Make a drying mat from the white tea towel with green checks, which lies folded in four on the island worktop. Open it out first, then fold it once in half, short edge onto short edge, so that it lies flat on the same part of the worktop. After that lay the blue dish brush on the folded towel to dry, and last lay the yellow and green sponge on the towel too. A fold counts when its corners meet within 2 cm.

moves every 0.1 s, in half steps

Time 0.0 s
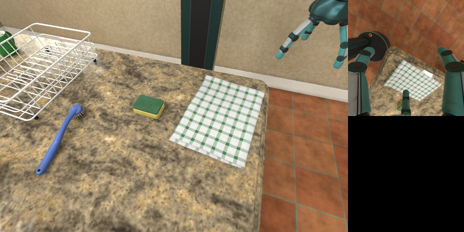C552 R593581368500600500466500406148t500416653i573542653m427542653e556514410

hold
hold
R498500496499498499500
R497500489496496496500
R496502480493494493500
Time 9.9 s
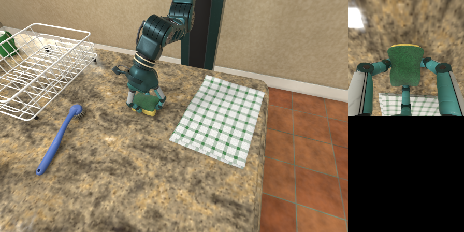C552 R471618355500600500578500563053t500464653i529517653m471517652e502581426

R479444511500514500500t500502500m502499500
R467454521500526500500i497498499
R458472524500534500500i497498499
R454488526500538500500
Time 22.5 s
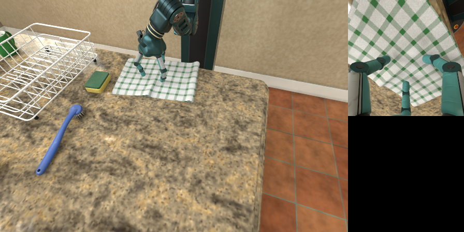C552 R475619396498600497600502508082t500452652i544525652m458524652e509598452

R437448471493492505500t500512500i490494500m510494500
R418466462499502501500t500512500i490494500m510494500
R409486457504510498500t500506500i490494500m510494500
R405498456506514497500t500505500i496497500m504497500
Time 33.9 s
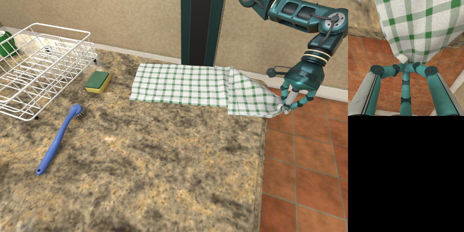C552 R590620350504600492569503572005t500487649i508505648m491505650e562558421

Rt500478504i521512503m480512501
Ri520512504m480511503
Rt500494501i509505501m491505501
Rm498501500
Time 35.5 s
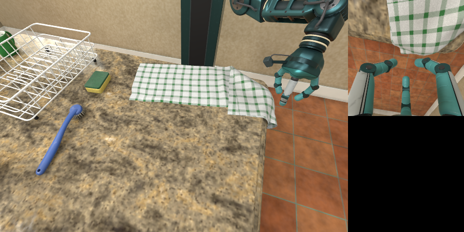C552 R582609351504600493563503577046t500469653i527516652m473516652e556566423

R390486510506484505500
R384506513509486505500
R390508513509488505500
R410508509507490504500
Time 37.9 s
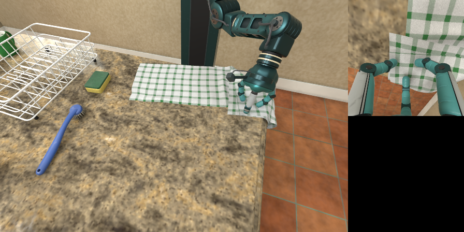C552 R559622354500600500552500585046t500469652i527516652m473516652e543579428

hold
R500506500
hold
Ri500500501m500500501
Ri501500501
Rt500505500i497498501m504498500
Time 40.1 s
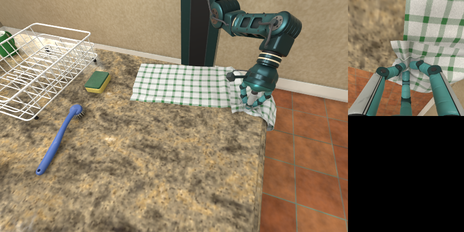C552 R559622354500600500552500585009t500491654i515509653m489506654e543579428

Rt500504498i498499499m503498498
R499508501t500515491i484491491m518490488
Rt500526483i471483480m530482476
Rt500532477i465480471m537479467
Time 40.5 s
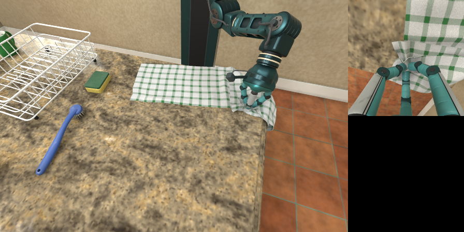C552 R559622354500600500552500585004t500493653i511506651m490506653e542579428

Ri468482473
hold
hold
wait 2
R507484510
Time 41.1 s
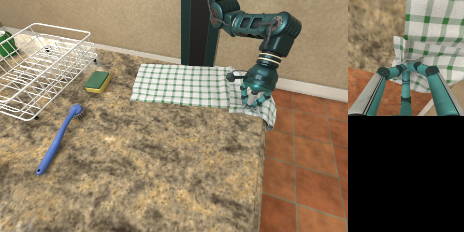C552 R559622354500600500552500585002t500494653i510506651m491505652e542579428

R518460519500502500500
R526438524
R529434527500502500500
R518454519
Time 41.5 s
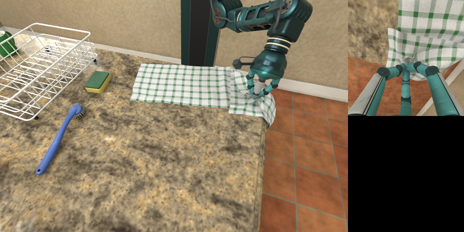C552 R564612358500600499553500585002t500493653i510506650m491505652e545579428

R507482507
R500498500
hold
hold
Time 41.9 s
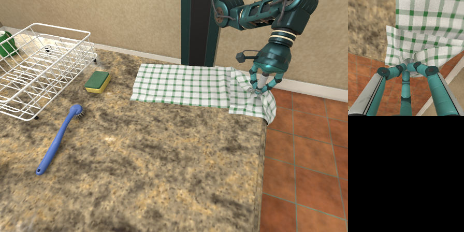C552 R565610359500600500553500585002t500493653i510505650m491505652e546578428

hold
hold
hold
R515486514
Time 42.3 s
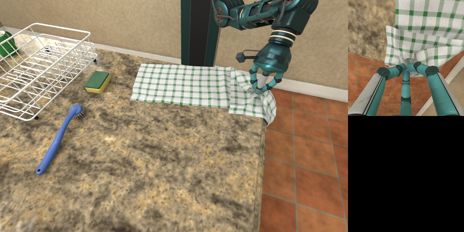C552 R565610359500600500553500585002t500493653i510505650m491505652e546578428

R532472530500498500500
R548462545
R556462552500498500500
R559466554500496500500
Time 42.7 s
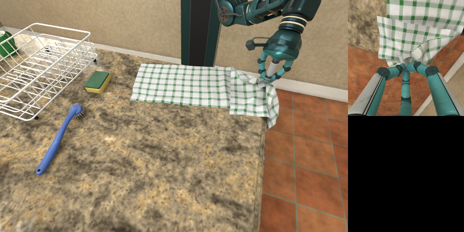C552 R573603367500600500552500585002t500493653i510505650m491505652e551578431

R560474556
R560492559501496501500
R562508557501496501500
R557524553501496501500
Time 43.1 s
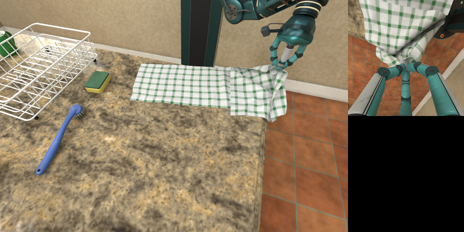C552 R585601379500600500550501587002t500493653i509505650m491505652e558579437

R551534550501496499500
R544544544
R537548537
R532550530
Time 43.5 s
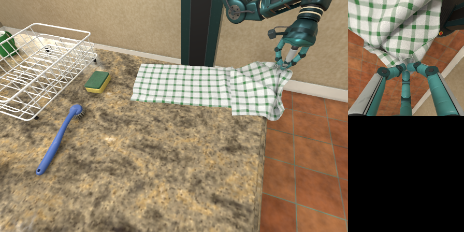C552 R595609388500600500548500588002t500493653i509505650m491505652e561582443

R528550526500502500500
R523548522
R519542518
R512526511
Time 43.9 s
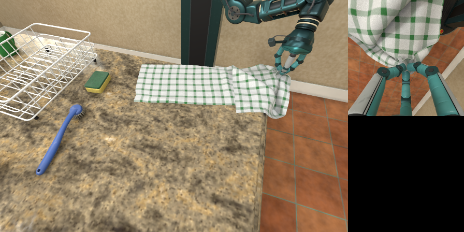C552 R600619392500600500549500587002t500493653i509505650m491505652e561584447

R504508504
hold
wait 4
R500498500t500530479i470483475m535480469
R500496500t500515488i482490486m522487482
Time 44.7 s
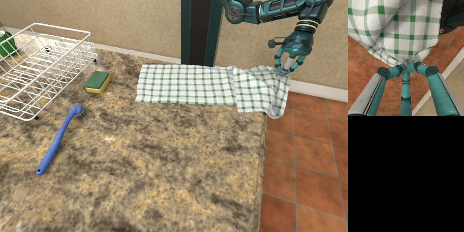C552 R601620393500600500549500587002t500493653i509505650m491505652e561584448

R500494500t500484499i509505500m492504498
R500494500t500464500i529517502m471517500
R500494500t500464501i534519503m466520501
R500494500t500471500i526515502m472516501
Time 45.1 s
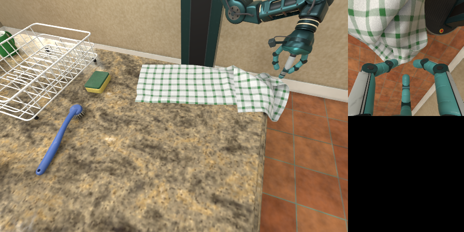C552 R601619393500600500549500587054t500464653i530517652m471517653e561584448

Rt500488499i511506500m488507500
R497492500499502499500t500496500
R489474498494504495500
R474456493491506492500
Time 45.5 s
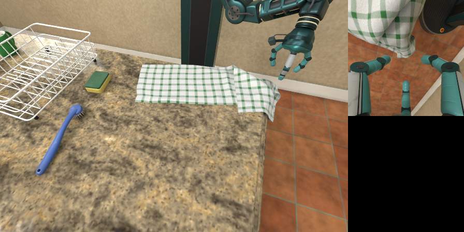C552 R600616393501600498550501587079t500452653i541524652m459524653e561584448

R441460484491508492500
R409476478493510496500
R389492473496514499500
R386500473499514501500
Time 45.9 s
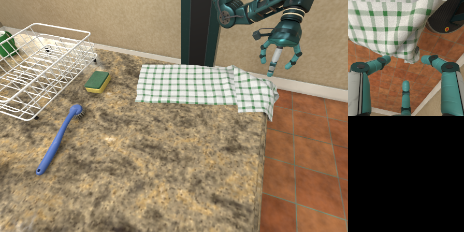C552 R587610389505600493555503584079t500452653i541524652m459524653e552589448

R386506473500516503500
R386506473500516503500
R386504476500516503500
R384504478499516501500
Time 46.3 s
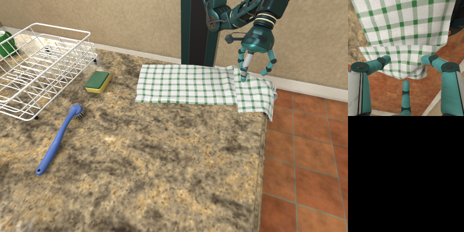C552 R561611383504600492565504576079t500452653i541524652m459524653e541593446

R383504488499518501500
R384504496500518503500
R384504507500516503500
R385504516500516503500
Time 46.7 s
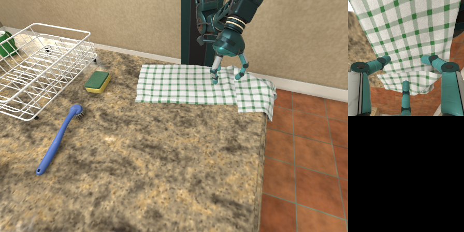C552 R540612381502600492573504569079t500452653i541524652m459524653e531596448

R385502521503516503500
R385502524506516503500
R385504524508516500500
R386506523510516501500
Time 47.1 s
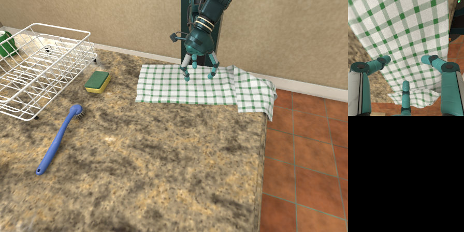C552 R516613386501600494580503560079t500452653i541524652m459524653e521598450

R399514518510514501500
R411524516507510501500
R431536513504506501500
R449540510
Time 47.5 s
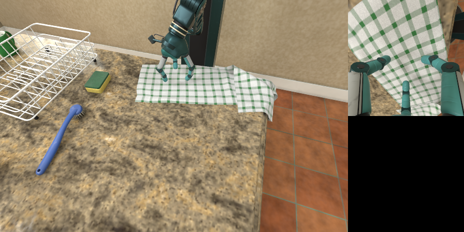C552 R494617390501600500585499553079t500452653i541524652m459524653e515599452

R472538507
R489530503
hold
R500506500
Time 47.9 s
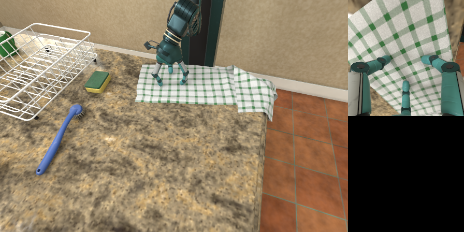C552 R491623391500600500585500553079t500452653i541524652m459524652e514600456

hold
Rm501500500
R497506500
R482506499
R462506500
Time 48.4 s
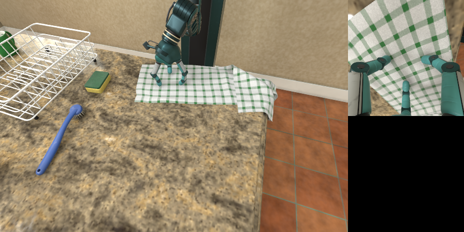C552 R489623391500600500585500553079t500453653i541524652m458524652e513600455

R449506502
R443506502t500500499
R443506502m502499500
R443506502i500500501
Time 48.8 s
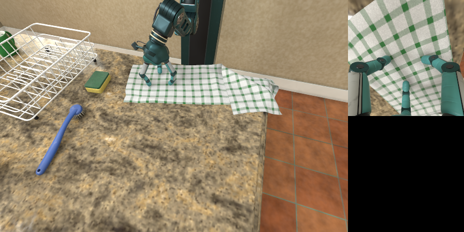C552 R478623391501600500585499553078t500453652i541524652m458524652e510599455

R446506502
R445506501t500500501
R448506501
R455506502
